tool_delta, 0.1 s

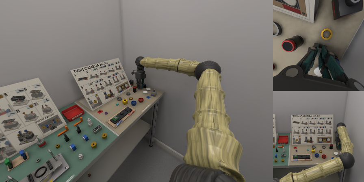R 34 466 863, 1 100 -1, 60 0 80, 12. Base. Head -41 31. Camera 492, 0 51 86, 100 0 0

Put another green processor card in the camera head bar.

R497494466500500500495 B500500500 E500500
